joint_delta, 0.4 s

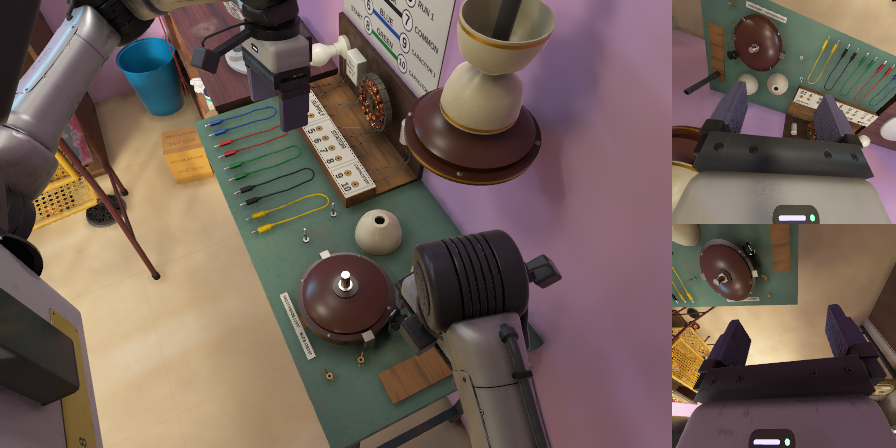R joints 91 36 -72 110 93 -101 68, 488 -123 364, 10 9 -99, 11 -99 -8, 94. L joints 103 53 -76 108 117 -105 70, 443 242 430, -13 -16 -98, -13 98 -14, 83. Torso joints 323. Base. Camera 308 -250 866, 23 52 -83, 90 -43 -2

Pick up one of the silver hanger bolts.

R428434465537354619499448 L444499488468584587570447 B500500500
